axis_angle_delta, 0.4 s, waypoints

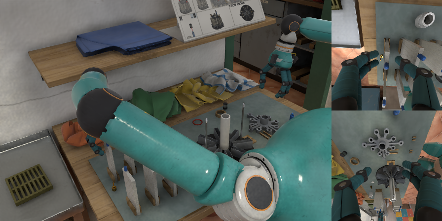R 428 -251 188, 0 26 -97, -100 0 0, 69, tips 0 -44 146, 12 42 147, -12 43 146. L 522 368 147, 0 0 -100, 0 -100 0, 36, tips 0 27 145, 12 -26 147, -12 -26 147. Base. Camera -257 574 753, 74 -41 -53, -51 -86 -6

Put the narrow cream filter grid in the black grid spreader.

right position: 0.0 0.0 0.0; rotation: -0.49 -0.15 -0.86 0.1; gripper: 7.0; thumb: 0.0 0.0 0.0; index: 0.0 0.1 0.0
left position: 0.0 0.0 -0.5; rotation: 0.10 -0.97 -0.21 0.1; gripper: 2.8; thumb: 0.0 -0.5 0.0; index: 0.0 0.6 0.0; middle: 0.0 0.6 0.0
